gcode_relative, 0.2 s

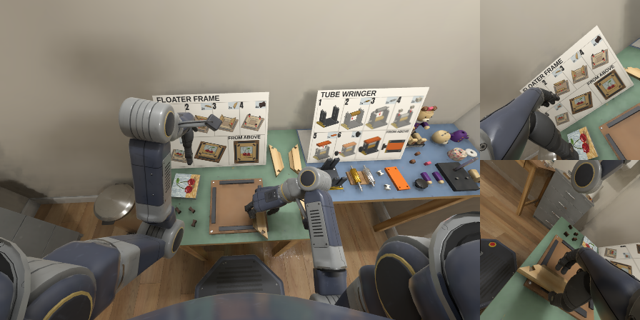R 304 -87 58, 0 5 -100, -3 100 5, 42, tips 15 18 124, 24 75 125, 6 75 125, -10 40 66, -21 39 60. L 448 120 275, 0 0 -100, -100 0 0, 96, tips 15 12 123, 21 -106 124, 4 -106 125, -13 -107 122, -28 -104 102. Base. Camera 103 -3 710, 54 -3 -84, -5 -100 0

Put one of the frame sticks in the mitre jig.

T1 G91 G1 X0.8 Y0.9 Z-5.4 A-0.2 B0.0 C-0.2 S42.5
